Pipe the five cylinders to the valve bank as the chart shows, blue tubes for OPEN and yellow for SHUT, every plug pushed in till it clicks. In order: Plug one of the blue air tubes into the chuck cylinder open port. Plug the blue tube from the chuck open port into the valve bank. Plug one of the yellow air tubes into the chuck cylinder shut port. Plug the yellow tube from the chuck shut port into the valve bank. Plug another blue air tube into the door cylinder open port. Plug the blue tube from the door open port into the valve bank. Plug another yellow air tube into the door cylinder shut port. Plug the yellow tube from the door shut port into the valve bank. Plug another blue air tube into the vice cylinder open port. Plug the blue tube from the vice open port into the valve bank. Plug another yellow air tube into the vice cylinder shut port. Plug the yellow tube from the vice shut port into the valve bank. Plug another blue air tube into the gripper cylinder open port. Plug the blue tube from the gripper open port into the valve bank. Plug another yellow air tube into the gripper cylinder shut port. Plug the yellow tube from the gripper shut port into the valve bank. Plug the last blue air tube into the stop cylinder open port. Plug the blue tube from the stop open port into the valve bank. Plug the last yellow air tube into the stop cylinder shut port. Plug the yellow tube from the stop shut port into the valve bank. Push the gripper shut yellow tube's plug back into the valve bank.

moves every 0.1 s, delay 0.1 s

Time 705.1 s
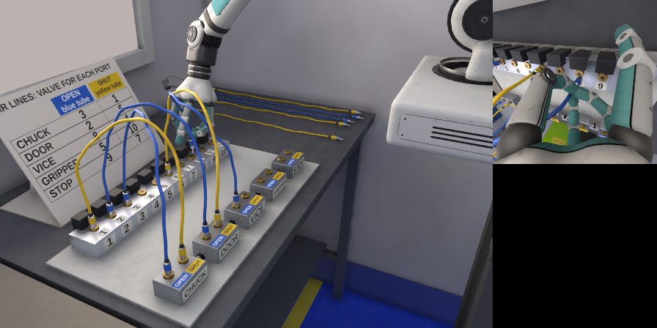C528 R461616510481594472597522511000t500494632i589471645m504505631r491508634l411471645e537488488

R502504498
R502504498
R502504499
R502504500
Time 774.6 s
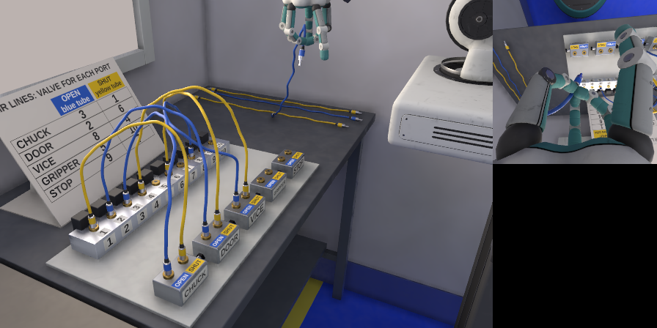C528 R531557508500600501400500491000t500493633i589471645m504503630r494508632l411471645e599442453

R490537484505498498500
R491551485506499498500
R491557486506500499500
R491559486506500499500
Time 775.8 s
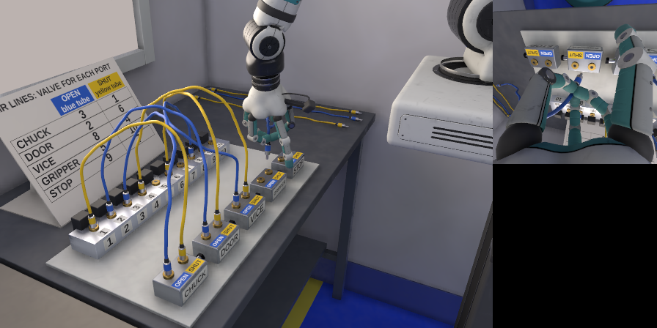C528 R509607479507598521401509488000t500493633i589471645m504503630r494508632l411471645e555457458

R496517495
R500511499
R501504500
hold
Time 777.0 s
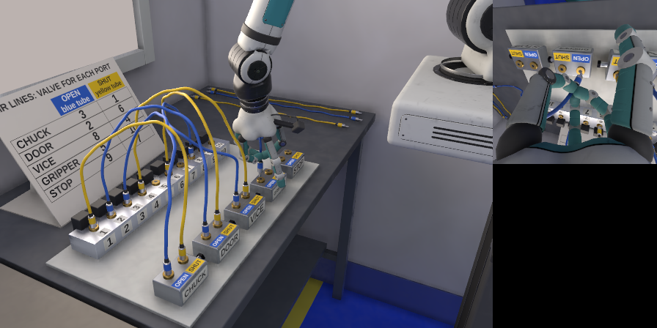C528 R506616476512596525402515489000t500492633i589471645m504503630r494508632l411471645e545464455

R502505501
R502504501
R501504500
R501505500
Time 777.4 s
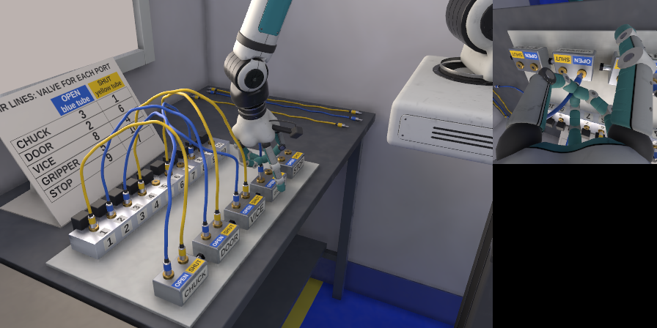C528 R506618477513595527402517489000t500493633i589471645m504503629r494508632l411471645e542467455

R502504500
R502503500
hold
hold
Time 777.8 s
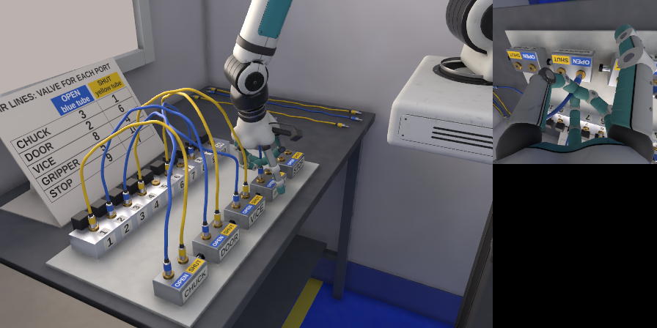C528 R506619476513595527402517489000t500492633i589471645m504503629r494508632l411471645e541468455

R502501501
hold
R502503501
R502506501
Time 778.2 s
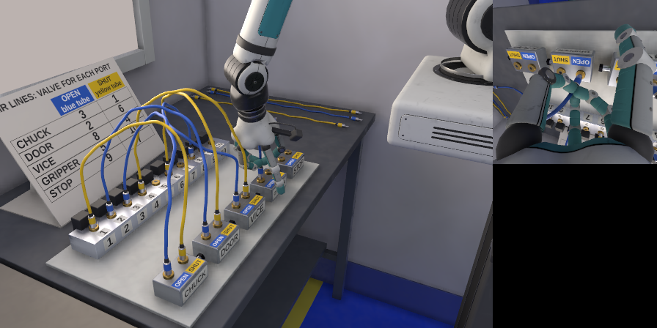C528 R506619477513595527402516489000t500492633i589471645m504503629r494508632l411471645e541468455

R503508501
R503510500
R503511500
R502511501
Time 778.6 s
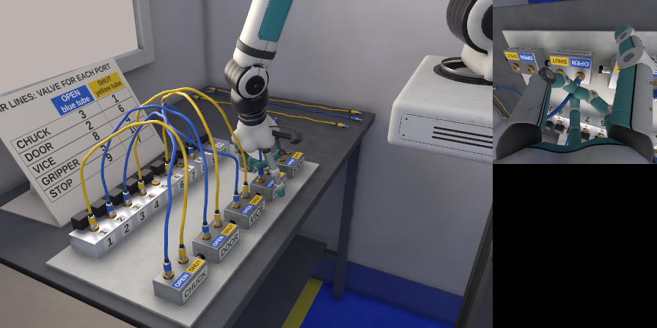C528 R506622476513595527402516489000t500492632i589471645m504502629r494508631l411471645e540469455

R502508501
hold
hold
R502503501
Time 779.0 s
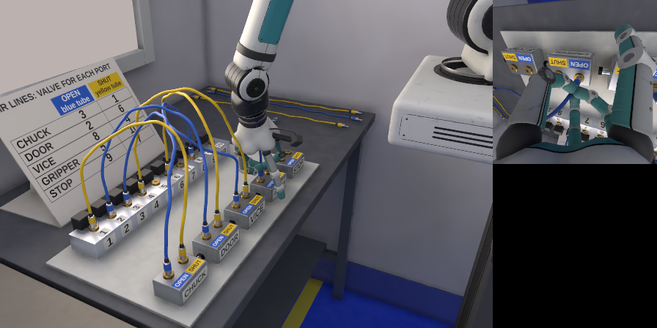C528 R506622476513595527402516489000t500492632i589471645m504502628r494508631l411471645e539470455

R502499501
R501497502
R501496502
R501497501
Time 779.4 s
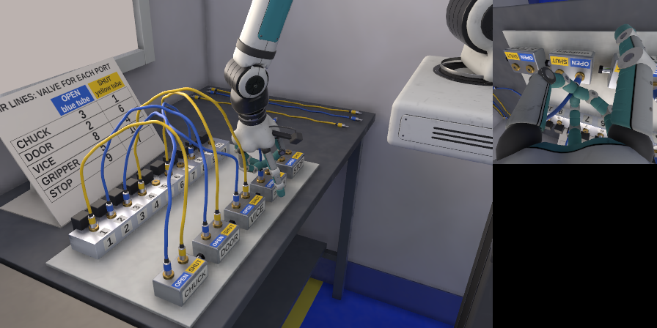C528 R506621477513595527402517489000t500492632i589471645m504502629r494508631l411471645e540469455

R501498501t500516486
R501498501
hold
hold
hold
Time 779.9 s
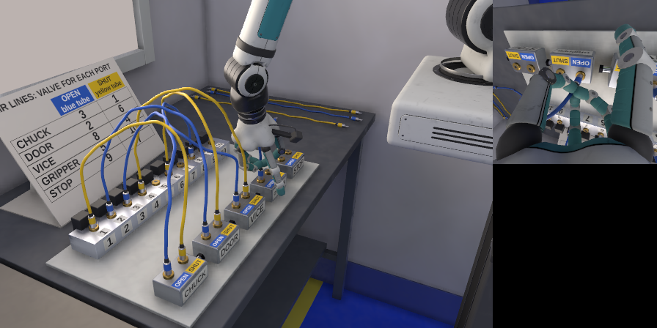C528 R506620477513595527402517489000t500493633i589471645m504503629r494508632l411471645e541468455

R501498500t500509490i506498497m496498495r506492492l494498497
R501496500t500495497i516495491m503508500r499502498l484495491
R502493501499500500500t500487501i519494489m506512502r494508501l481494489
R503488505494499503500t500485501i515495490m507513503r493510501l485495489
R505484510489499506500t500489501i509497492m507510503r494507501l490497491
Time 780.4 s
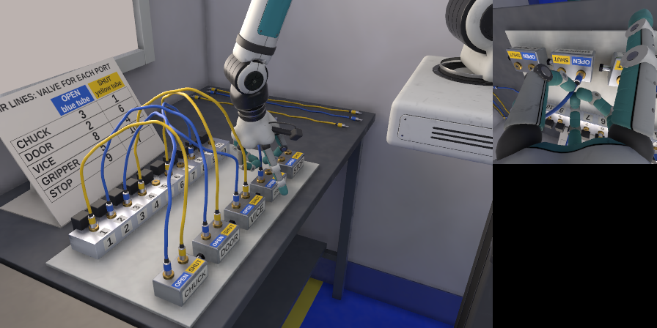C528 R506619477513596525402516489013t500484632i606465635m508510630r491513632l395466636e542467456

R507485514486499507500t500496500m504506502
R508487516486499507500i504499497r499501500l496499497
R508487516486499507500t500501500m501501501l499500499
R508486517486499507500l499500500
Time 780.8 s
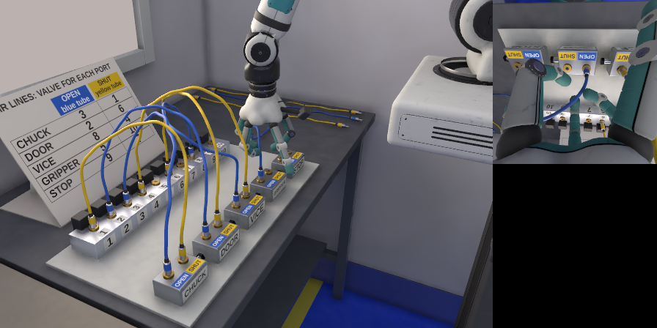C528 R508612482502600505401503486029t500477633i612463630m513518633r487518632l387463629e551460464

R513480526488501507500
R519473538490503505500
R522471545496510502500
R520475546503519498500
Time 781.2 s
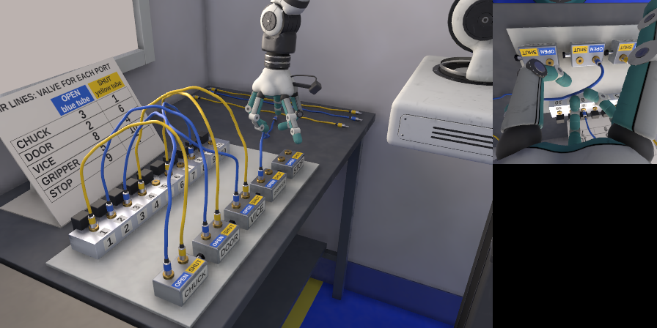C528 R514603496493599489401492490028t500478633i613463629m513518633r487518632l387463629e563455473

R515486543505530495500
R509496540505539495500
R504504538503544496500
R501508536501546498500
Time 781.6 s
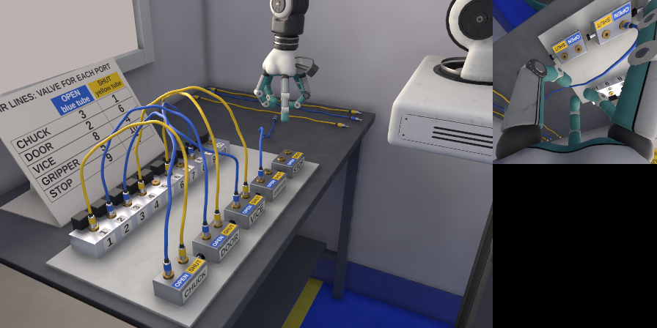C528 R519598515495600497408497539028t500478633i613463629m513518633r487518632l387464629e570453476

R501510535501546499500
R502510535501546499500
R502510534501547500500
R501510534501547500500
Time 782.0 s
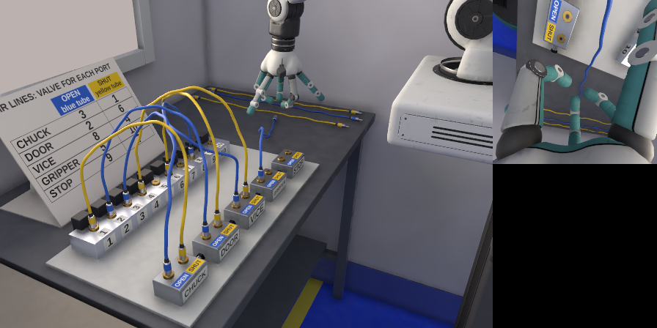C528 R519603531497600500456498590028t500478633i613463629m513518633r487518632l387464629e566459485

R501510534500547500500
R501510535500547500500
R501509535500547499500
R501509534500547500500
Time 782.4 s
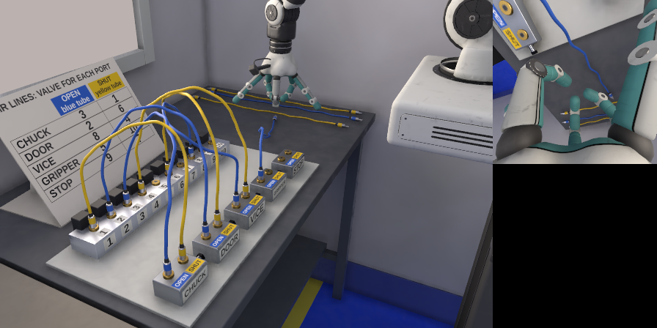C528 R519607546498600502527499596028t500478633i613463629m513518633r487518632l387464629e564466494

R501509534500547500500
R501510534500546500500
R501510534500546500500
R501509534500547501500
